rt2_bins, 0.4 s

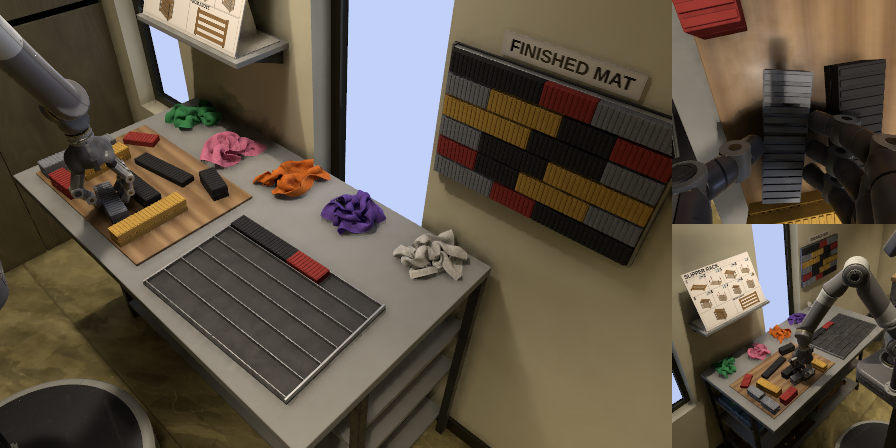R 421 279 57, 9 0 -100, 100 2 9, 40, tips 0 -32 175, 30 31 178, 0 31 178, -30 31 178. Base. Camera 292 -976 955, 42 62 -66, 83 -55 1

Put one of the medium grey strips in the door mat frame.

0 131 122 148 128 128 128 214 128 131 127 128 126 128 128 126 128 128 126 128 128 128 128
